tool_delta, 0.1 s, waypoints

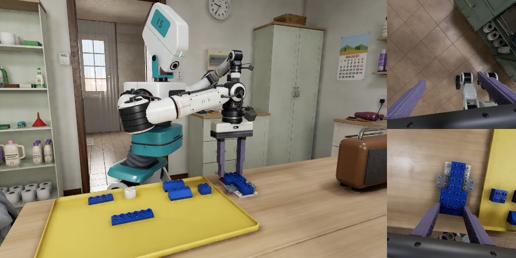R 123 277 738, 0 100 0, -94 0 -35, 57. L 232 98 1343, 0 100 -1, -17 -1 -99, 128. Base. Camera 315, 0 18 98, 100 -1 0

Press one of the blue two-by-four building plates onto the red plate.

R500500500500500499490 B501500500
